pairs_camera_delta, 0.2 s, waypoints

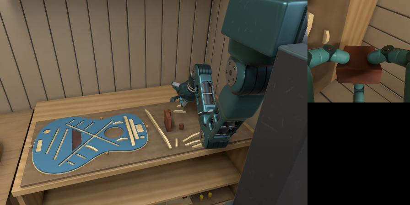R 135 -53 1144, -24 -1 97, 6 -100 1, 35, tips 0 -25 135, 21 12 135, -25 14 136. Base. Camera 665, 0 -85 -52

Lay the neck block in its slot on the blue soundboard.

position x=-26 y=+7 z=-14 rotation rx=+4.9 ry=-9.1 rz=-20.7 grip=-15 thumb thumb_x=+0 thumb_y=+2 thumb_z=-2 index index_x=-4 index_y=-2 index_z=-3 middle middle_x=+7 middle_y=-4 middle_z=-3 | base forward=+0 left=+0 turn_left=+0.0
